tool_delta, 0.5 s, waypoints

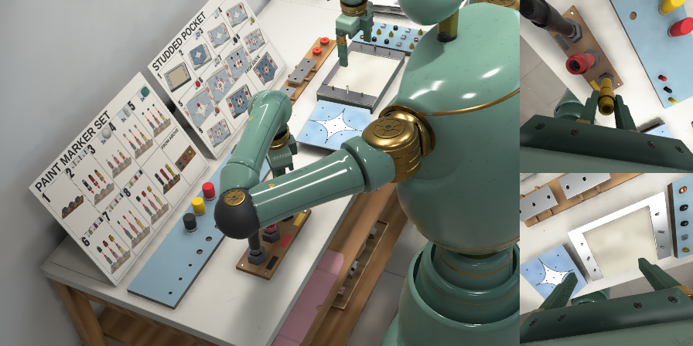R 112 1236 1710, 0 100 0, 58 0 81, 110. L -97 1252 1263, 0 100 -1, -27 1 96, 28. Base. Camera 1379, -8 69 72, 99 11 0

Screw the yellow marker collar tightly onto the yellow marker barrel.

R500500500500500500500 L500500505500500500495 B500500500
